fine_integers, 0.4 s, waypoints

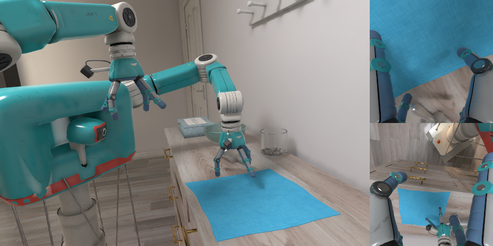R 319 24 1134, 3 1 -100, -14 99 1, 101, tips 0 -57 123, 93 0 111, 0 56 123, -93 0 111. L 452 299 901, 0 1 -100, -45 -89 -1, 108, tips 0 60 124, 92 0 112, 0 -61 123, -92 0 112. Camera 788 -381 1215, -59 78 -20, 80 59 -9
31942,2432,113417,-2257,31055,164,10052,0,-5748,12315,9324,0,11119,0,5644,12331,-9324,0,11119,45211,29878,90070,-30504,7209,61,10833,0,6024,12372,9202,0,11229,0,-6149,12346,-9216,0,11208

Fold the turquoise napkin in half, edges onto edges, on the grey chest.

35980,5371,109417,-4736,30350,444,7584,0,-4684,12332,9612,0,10832,0,4183,12334,-9612,0,10832,48819,30019,93070,-31264,2432,100,7860,0,4788,12372,9600,0,10882,0,-4292,12346,-9590,0,10831
